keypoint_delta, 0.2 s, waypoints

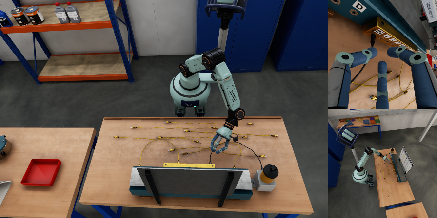R 188 1189 622, -55 50 -67, -83 -43 36, 22, tips 0 -19 146, 16 9 147, -17 10 146. Base. Camera 1310, -8 78 62, 100 10 0

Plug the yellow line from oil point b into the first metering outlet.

R471509494447498540466501554t500500500i500500500m501499500 B500500500
